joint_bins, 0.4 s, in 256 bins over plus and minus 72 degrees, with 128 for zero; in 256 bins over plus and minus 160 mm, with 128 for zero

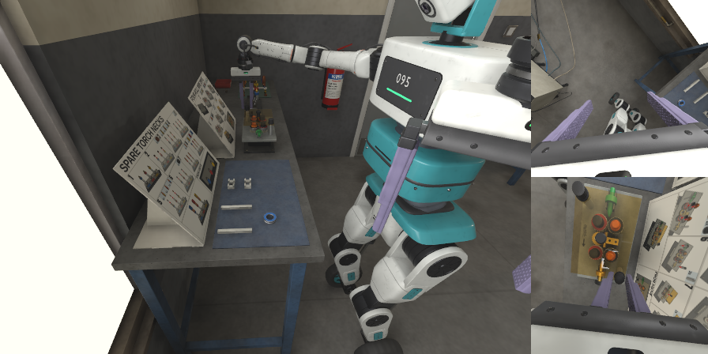R joints 75 67 -62 57 -103 99 -99, 473 -598 148, 0 0 -100, 100 -4 0, 29. L joints 155 79 -121 118 -64 114 -89, 306 378 323, 0 0 -100, 76 -65 0, 128. Torso joints 388. Base. Camera 532 523 542, -11 -80 -59, -99 13 1

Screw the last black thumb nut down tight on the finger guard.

129 128 126 128 129 127 55 57 128 128 128 128 128 128 128 255 128 128 128 128
